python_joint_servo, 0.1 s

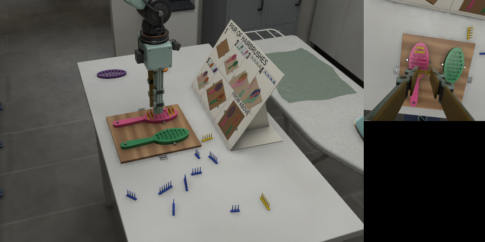R joints -7 45 90 -1 46 8, 878 100 968, -1 -2 -100, 0 -100 2, 33. Torso joints 153. Base. Camera 577 -1039 1779, 26 76 -60, 95 -32 1
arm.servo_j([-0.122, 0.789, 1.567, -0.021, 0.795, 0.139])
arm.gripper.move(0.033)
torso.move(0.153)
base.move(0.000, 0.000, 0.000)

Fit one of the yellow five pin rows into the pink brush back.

arm.servo_j([-0.137, 0.803, 1.564, 0.006, 0.779, 0.126])
arm.gripper.move(0.000)
